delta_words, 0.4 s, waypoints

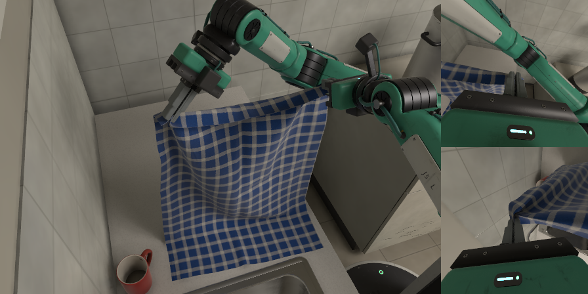R -91 460 489, -58 68 -46, 66 72 23, 2. L 233 470 593, -27 50 82, 95 0 31, 3. Camera 973, 1 75 66, 100 -1 0

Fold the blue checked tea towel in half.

R left 20 down 70 away 70 tipaway 0 close 2 L left 20 down 70 away 60 tipaway 8 tipleft 3 open 3
